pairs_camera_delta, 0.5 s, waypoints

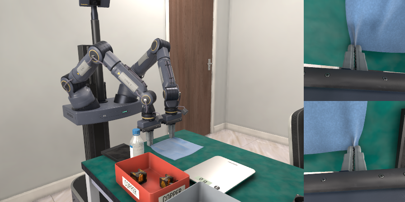R -9 206 1068, 4 98 20, -77 16 -62, 2. L 105 183 1160, 3 98 20, -77 15 -62, 2. Camera 431, -3 -98 -20

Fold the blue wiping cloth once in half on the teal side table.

R: position x=-2 y=-44 z=-10 rotation rx=-0.3 ry=-0.1 rz=+0.3 grip=-2 | L: position x=-2 y=-45 z=-9 rotation rx=+0.4 ry=+0.0 rz=+0.2 grip=-2
